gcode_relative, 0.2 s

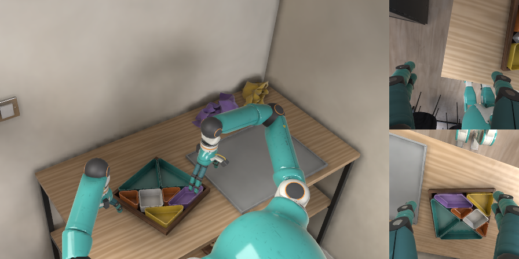R 388 -127 203, 0 0 -100, -18 98 0, 126, tips 0 -75 145, 12 74 146, -12 74 146. L 468 275 210, 0 0 -100, 0 -100 0, 126, tips 0 75 145, 12 -74 147, -12 -74 147. Base. Camera -380 828 1469, 50 -57 -65, -71 -70 7

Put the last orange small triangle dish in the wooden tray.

M2
